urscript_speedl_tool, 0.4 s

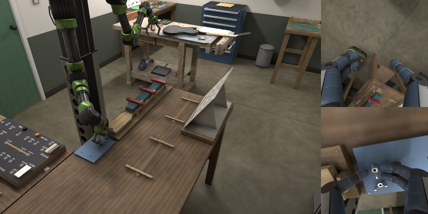R -303 905 953, 0 100 0, -54 0 -84, 23, tips 0 -20 130, 12 20 131, -12 19 131. L -56 640 2073, 0 100 0, 100 0 2, 71, tips 0 45 145, 12 -43 146, -12 -44 146. Base. Camera 1787, 1 57 82, 100 -2 0

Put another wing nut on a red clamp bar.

speedl(in_tool([0.000, 0.000, 0.012, 0.00, 0.00, 0.00]), a=5) # right
rq_move(209) # right
set_thumb([0.000, 0.000, 0.000]) # right
set_index([0.000, 0.000, 0.000]) # right
set_middle([0.000, 0.000, 0.000]) # right
speedl(in_tool([0.000, 0.000, 0.000, 0.00, 0.00, 0.00]), a=5) # left
rq_move(111) # left
set_thumb([0.000, 0.000, 0.000]) # left
set_index([0.000, 0.000, 0.000]) # left
set_middle([0.000, 0.000, 0.000]) # left
set_base([0.000, 0.000, 0.000])
